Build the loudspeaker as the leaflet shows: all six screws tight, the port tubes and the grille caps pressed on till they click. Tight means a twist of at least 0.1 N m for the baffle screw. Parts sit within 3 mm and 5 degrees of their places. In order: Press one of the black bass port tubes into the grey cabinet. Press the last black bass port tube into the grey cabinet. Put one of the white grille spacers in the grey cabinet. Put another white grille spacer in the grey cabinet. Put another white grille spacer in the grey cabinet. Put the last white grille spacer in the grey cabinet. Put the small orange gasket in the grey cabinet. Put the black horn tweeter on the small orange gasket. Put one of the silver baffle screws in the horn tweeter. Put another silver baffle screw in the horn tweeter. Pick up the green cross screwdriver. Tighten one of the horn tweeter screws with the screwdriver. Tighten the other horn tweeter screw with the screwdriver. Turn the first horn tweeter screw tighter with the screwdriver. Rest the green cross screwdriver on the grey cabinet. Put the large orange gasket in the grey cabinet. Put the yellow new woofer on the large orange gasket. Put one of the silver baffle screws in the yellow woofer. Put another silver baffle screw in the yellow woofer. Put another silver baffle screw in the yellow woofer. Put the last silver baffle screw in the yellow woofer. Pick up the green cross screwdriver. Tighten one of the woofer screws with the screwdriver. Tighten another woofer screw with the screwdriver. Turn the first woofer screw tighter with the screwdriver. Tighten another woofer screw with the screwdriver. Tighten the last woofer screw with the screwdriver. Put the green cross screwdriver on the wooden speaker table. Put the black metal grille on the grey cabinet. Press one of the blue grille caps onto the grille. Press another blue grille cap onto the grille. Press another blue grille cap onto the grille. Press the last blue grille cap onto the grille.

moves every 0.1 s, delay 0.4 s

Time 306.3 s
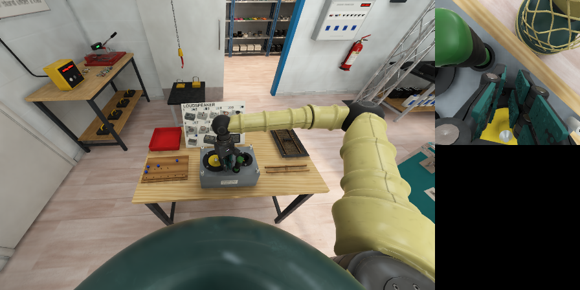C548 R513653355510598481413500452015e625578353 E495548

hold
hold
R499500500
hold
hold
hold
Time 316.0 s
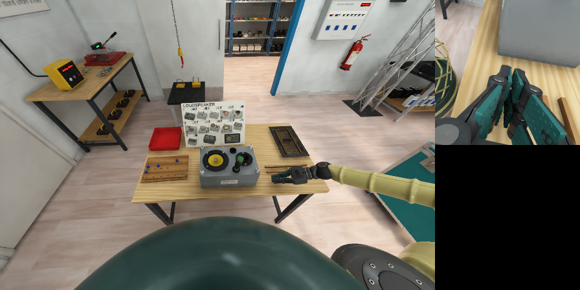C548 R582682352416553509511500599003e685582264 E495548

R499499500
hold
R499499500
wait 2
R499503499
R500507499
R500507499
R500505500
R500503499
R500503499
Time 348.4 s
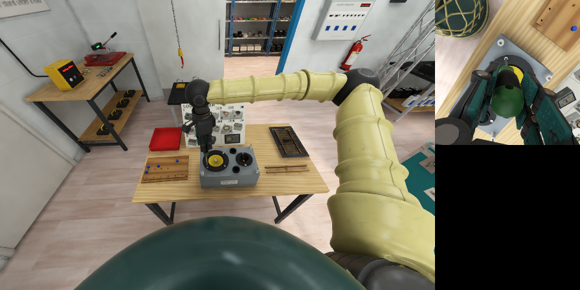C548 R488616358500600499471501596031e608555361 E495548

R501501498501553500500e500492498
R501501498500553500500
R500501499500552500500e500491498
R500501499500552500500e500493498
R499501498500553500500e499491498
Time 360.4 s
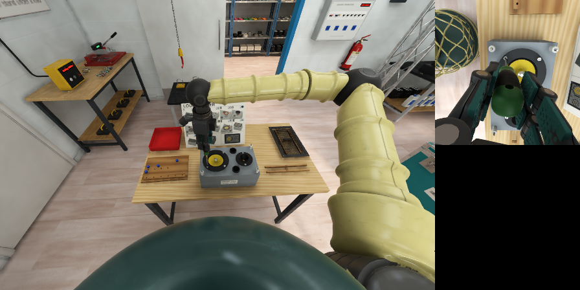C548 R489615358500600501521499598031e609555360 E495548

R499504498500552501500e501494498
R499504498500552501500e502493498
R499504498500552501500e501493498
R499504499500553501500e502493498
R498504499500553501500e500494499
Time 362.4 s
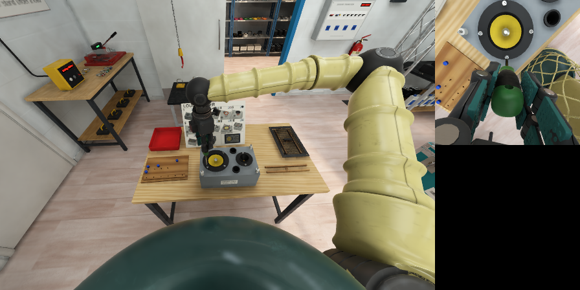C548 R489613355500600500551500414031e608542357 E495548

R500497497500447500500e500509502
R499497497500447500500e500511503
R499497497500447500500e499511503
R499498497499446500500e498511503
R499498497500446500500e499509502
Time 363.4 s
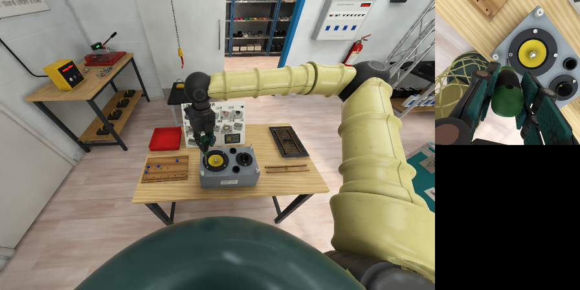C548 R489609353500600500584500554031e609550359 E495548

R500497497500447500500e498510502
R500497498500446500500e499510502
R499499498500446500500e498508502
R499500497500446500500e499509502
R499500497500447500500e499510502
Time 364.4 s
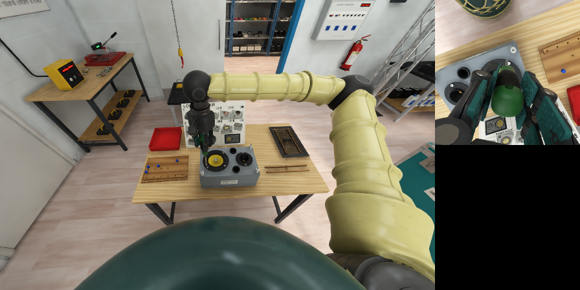C548 R488607351500600500411500546031e608560361 E495548

R500505498500447500500e500510501
R500506498500447500500e498511501
R500504498500451500500e500511501
R499503497500457500500e500507501
R499503497500466500500
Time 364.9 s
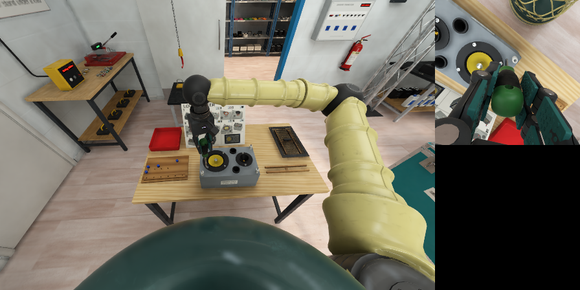C548 R488610349500600500413500451031e607568363 E495548

R499502498500474500500e499504501
R500501500500485500500
R500501500500494500500
hold
hold
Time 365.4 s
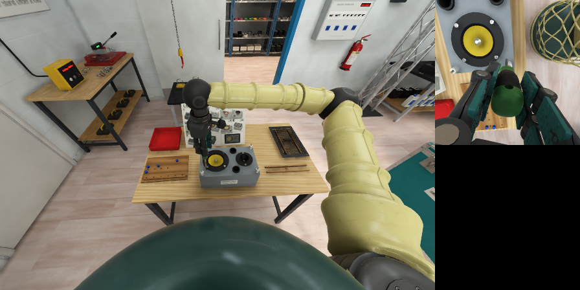C548 R488612348500600500473500404031e606571363 E495548

hold
hold
R501503514
R502506527e506504498
R501507521e503505500
R500506508e500505501
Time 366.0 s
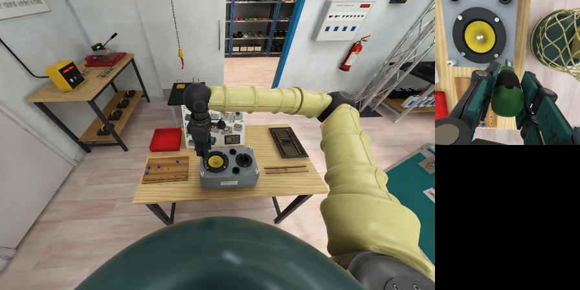C548 R488615348500600500482500402031e606575363 E495548

R499505500
R500505498500503500500
R500504499500521500500e501500500
R499502500500541500500e498500500
R498502500500551500500e498498501
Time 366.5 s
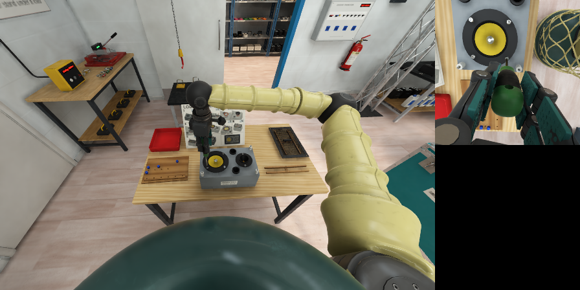C548 R488617356500600500482500402031e607576362 E495548

R498502500500553500500e499496501
R498502500500553500500e500497501
R498502500500553500500e500499501
R499501500500553500500e500499500
R499501500500552501500e502498499
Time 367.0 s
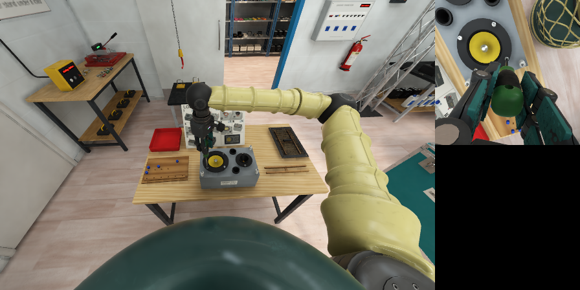C548 R488618356500600500437500422031e607576362 E495548

R499501500500552501500e501499500
R499501501500553500500
R499501501500553500500e501497500
R499501501500552500500e501500499
R499501501500552501500e502498499
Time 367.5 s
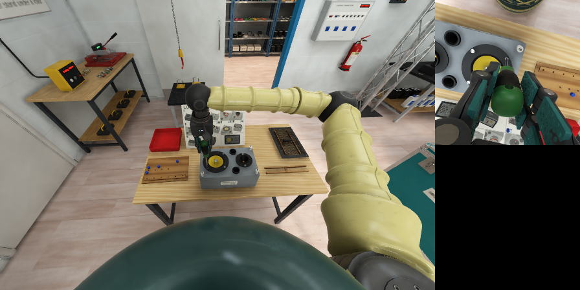C548 R488619356500600500400500509031e607574363 E495548

R500501501500553501500e501499499
R500501500501553500500e502497499
R500501500501552500500e503496499
R500501500500552500500e502497499
R501501501500553501500e503496498
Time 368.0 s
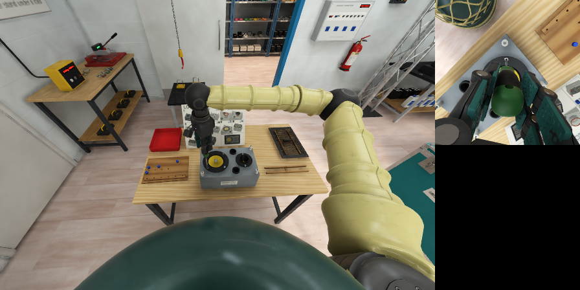C548 R488618357501600500451501587031e607572363 E495548

R501501500500553500500e503498499
R501501499500552500500e503498499
R500501499500552500500e502494499
R500501499500553500500e502495499
R500501499500553500500e502496499
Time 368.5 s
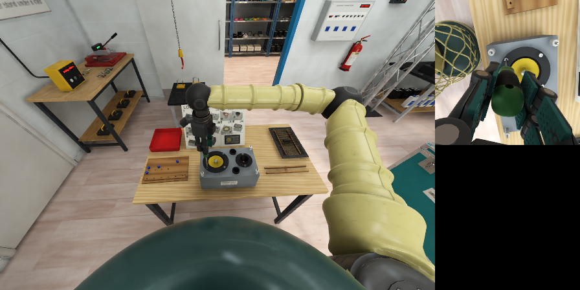C548 R488618357500600500546500589031e608569362 E495548

R500501499500552501500e501497499
R499501499500552501500e503496499
R499501499500552501500e502495499
R499501499500553501500e501498499
R499501499500553501500e502498499
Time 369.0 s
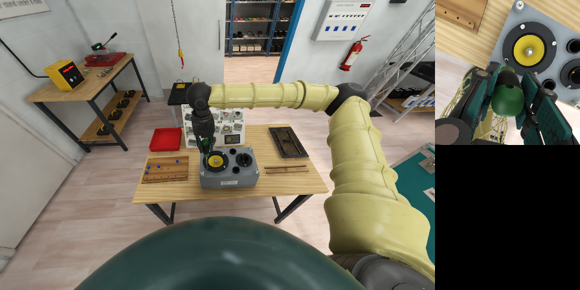C548 R489618357501600500599499512031e609566362 E495548

R499501499500543501500
R499501499500522501500
hold
hold
R499498501500481501500e501505500
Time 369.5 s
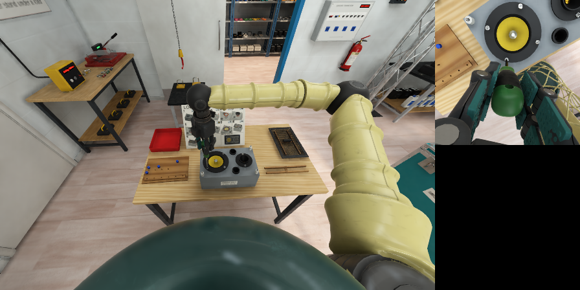C548 R489619356501600500565499424031e609565362 E495548

R499496501500462501500e501506500
R499496501500453501500e500505500
R500498501500450500500e501505500
R500499501500448500500e498507501
R499500501500447500500e499506501
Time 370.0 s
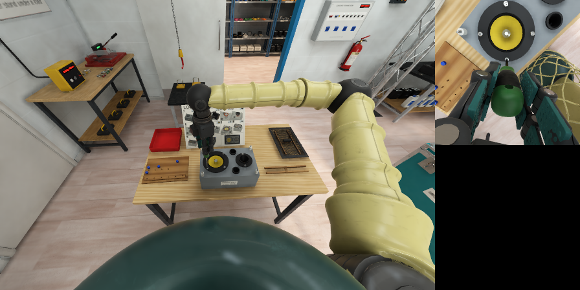C548 R489619356500600500558500419031e609564361 E495548

R499500501500448500500e498505501
R499501499500448499500e499505501
R499499500500448500500e497505501
R499499500499447500500e498505501
R498499500499447500500e500503501
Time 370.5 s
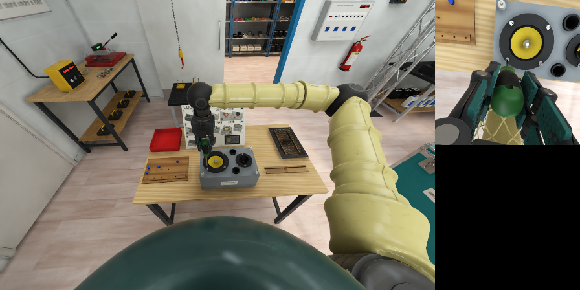C548 R489618357500600500600500498031e609567361 E495548

R498501499500448500500e499505501
R498500499500448500500e499504501
R499500499500447500500e497506501
R499499499500447500500e498507501
R499499499500448500500
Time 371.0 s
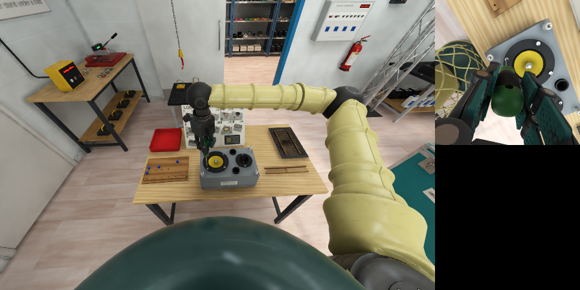C548 R488618357500600499558500582031e608570362 E495548

R499500499500448500500e499504501
R499500499500448500500e499506500
R499501499500448500500e500505500
R500501498500447500500e500504500
R500500498499447500500e501505500
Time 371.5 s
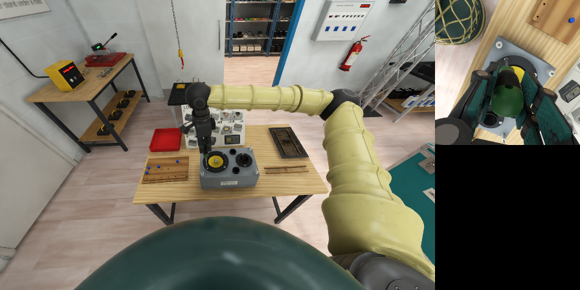C548 R488618357500600500465500594031e607572362 E495548

R501499499499448500500e501505500
R501500500499448500500e501503500
R501500499500447500500e501505500
R500498499500451501500
R500500499500469500500
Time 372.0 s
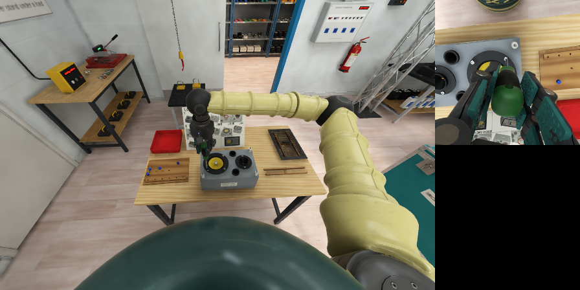C548 R488622356500600500405500532031e607579363 E495548

R500501500
R499503500
R499503500499503500500e500507500
R499503500500521500500e500505501
R499502500500541501500e501502499
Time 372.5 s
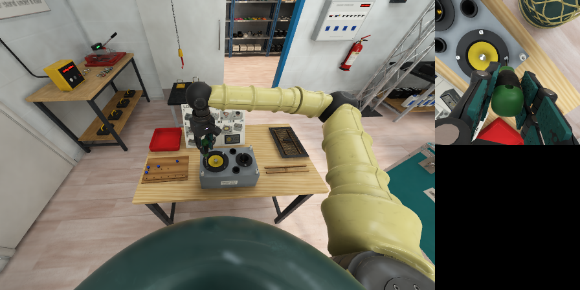C548 R488617356500600500418500443031e607574363 E495548

R499502500501550501500e501499500
R498502501500551501500e501497500
R498502501500551500500e500498501
R499502501500551500500e501500500
R499502501501552501500e502501500
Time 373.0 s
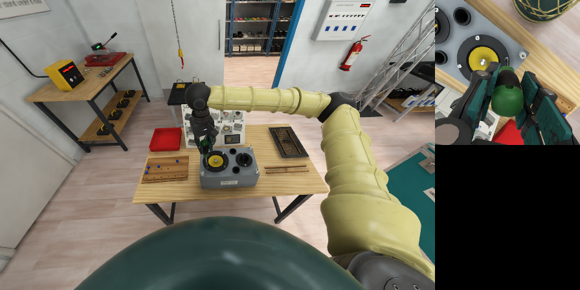C548 R488618356501600500405501468031e607576363 E495548

R500502501501552501500e502500499
R500502501501552501500
R500502501500552501500e503498499
R500502501500551500500e502500499
R500502501500551500500e501500500
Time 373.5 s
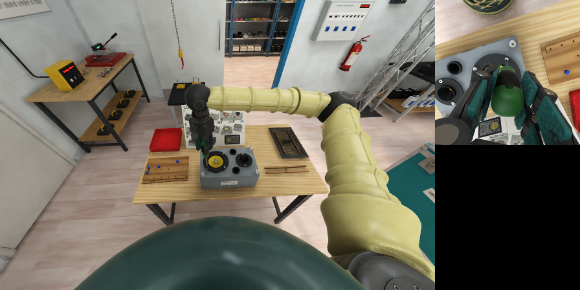C548 R488619357501600500419501559031e607575363 E495548

R500502500501552500500e502498499
R501502500501552500500e501497499
R501502500500551500500e502499499
R501502500500551500500
R501502499500551500500e502496499
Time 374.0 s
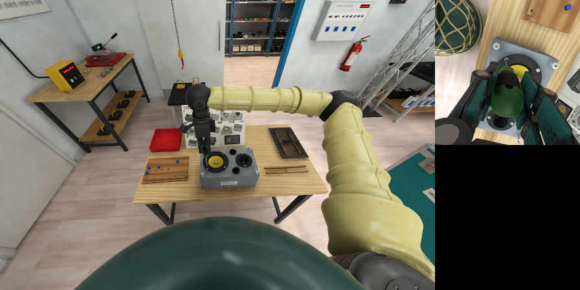C548 R488620357500600500501500600031e607574363 E495548

R500502499500551500500e502498499
R499502499500551500500e500499500
R499502499500551500500e501498500
R500502499500551501500e501498499
R500502499500551501500e503498499
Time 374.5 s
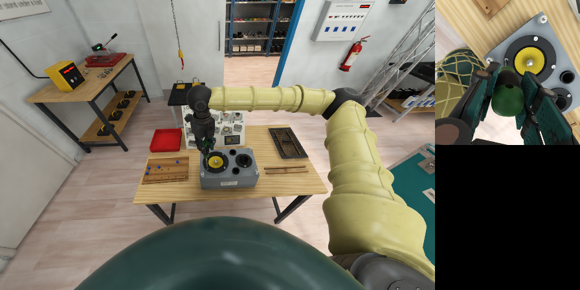C548 R489620357500600500582500557031e609571362 E495548

R499502499500551501500e502497499
R499502499500551501500e500498499
R499502499500551501500e502498499
R499502499500536501500
R499502499500516501500
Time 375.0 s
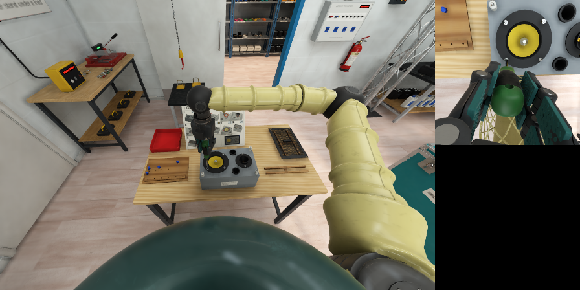C548 R489621357501600500594499466031e609570362 E495548

hold
hold
R499498501500481501500e501501500
R499496501500462501500e501502500
R499496501500452500500e500502500
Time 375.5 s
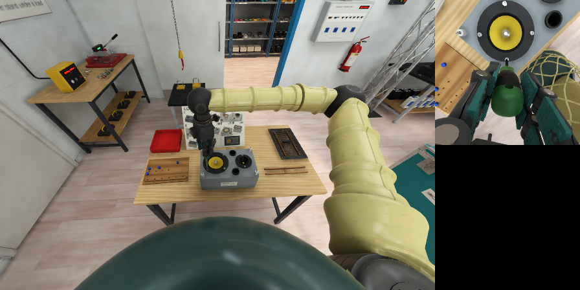C548 R489622356500600500549500413031e609568362 E495548

R501500500500449500500e500505500
R500498501500448500500e500504500
R499498501500448500500e500503500
R499502499499447500500e499506501
R499498501500447500500e499502501
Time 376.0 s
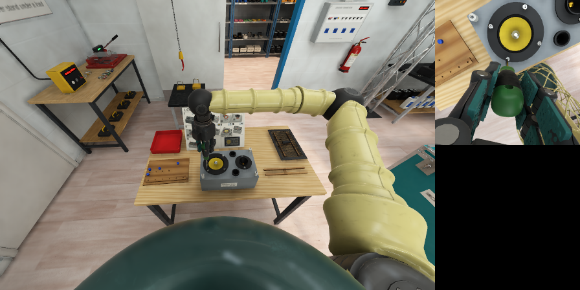C548 R489622357500600500582500443031e609570362 E495548

R499499501500448500500e499502501
R498502499500448500500e498505501
R498501500500448500500e498505501
R499499500500447500500e498503501
R498499499500447500500e498503501
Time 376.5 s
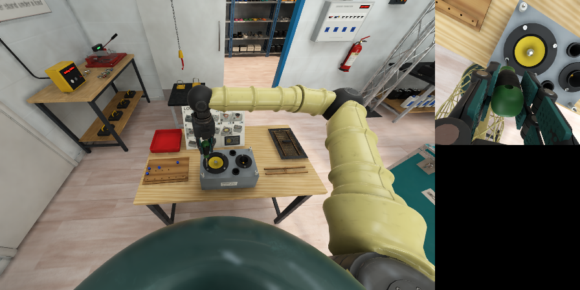C548 R489622357500600500593500536031e609573362 E495548

R498499499500448500500e498503501
R499499499500448500500e499503501
R499500499500448500500e499503500
R499500499500447500500e499503500
R499499499499447500500e499503500
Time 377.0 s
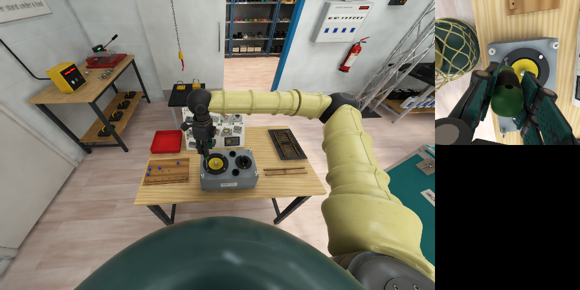C548 R488623357500600500532500595031e608575362 E495548

R499500498499448500500e500503500
R500502498500448500500e500504500
R501500499500447500500e501504500
R501499500500447500500e501503500
R500500499500448500500e501503500
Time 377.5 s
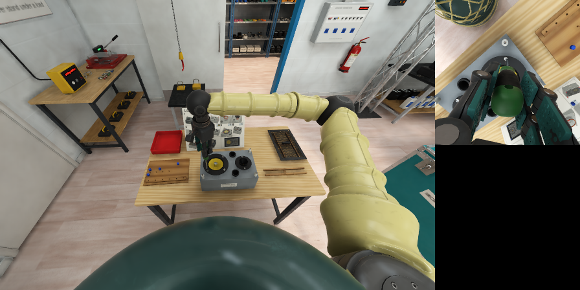C548 R487625357500600500432500573031e607580363 E495548

R500499498499448500500e501503500
R500498499499451501500e501502500
R501501500500469500500
R501501500500489500500
R499503500
